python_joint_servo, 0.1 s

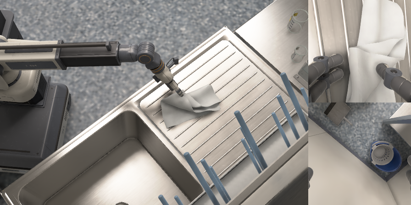R joints -18 109 225 0 -109 -72, 629 23 1023, 0 0 -100, 0 100 0, 126, tips 0 -75 146, 12 74 147, -12 74 147. L joints 92 98 200 12 -67 126, 76 913 944, 17 53 -83, 73 50 47, 45, tips 0 32 145, 12 -30 146, -12 -30 147. Torso joints 548. Camera 808 888 2418, -41 -4 -91, -9 100 0
right.servo_j([-0.321, 1.903, 0.225, 0.000, -1.903, -1.250])
right.gripper.move(0.126)
right.move_thumb(0.000, -0.075, 0.146)
right.move_index(0.012, 0.074, 0.147)
right.move_middle(-0.012, 0.074, 0.147)
left.servo_j([1.599, 1.718, 0.200, 0.208, -1.166, 2.195])
left.gripper.move(0.045)
left.move_thumb(0.000, 0.032, 0.145)
left.move_index(0.012, -0.030, 0.146)
left.move_middle(-0.012, -0.030, 0.147)
torso.move(0.548)

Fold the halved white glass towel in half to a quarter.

left.servo_j([1.616, 1.710, 0.221, 0.267, -1.250, 2.156])
left.move_middle(-0.012, -0.031, 0.147)
